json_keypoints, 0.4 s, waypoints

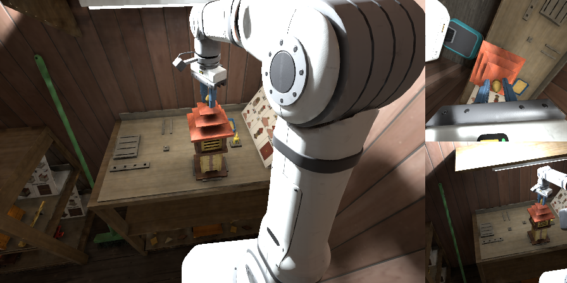R 516 106 374, 0 0 -100, 82 57 0, 28. Head -6 46. Camera 4 142 722, 69 -7 -72, -10 -100 0
{"arm": {"points": [516.1, 106.1, 494.4, 496.2, 92.7, 374.3, 535.8, 119.8, 374.4]}, "head": [-0.097, 0.809]}

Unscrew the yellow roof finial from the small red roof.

{"arm": {"points": [515.0, 106.3, 494.8, 491.5, 110.6, 374.7, 538.8, 102.3, 374.8]}, "head": [-0.097, 0.808]}
